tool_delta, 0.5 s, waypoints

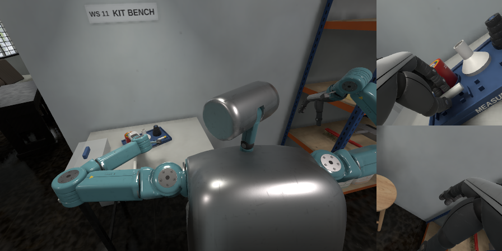R 531 393 662, 0 100 0, -6 0 100, 96, tips 15 -12 123, 21 106 124, 4 106 125. L -312 573 726, -26 89 37, 55 45 -71, 8, tips 15 -32 125, 24 -55 126, 7 -56 125. Base. Camera 616, -2 53 85, 100 4 0

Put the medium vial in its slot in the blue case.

R500500500 L499501506500503500492t501491497i500504499m499503499 B500500500
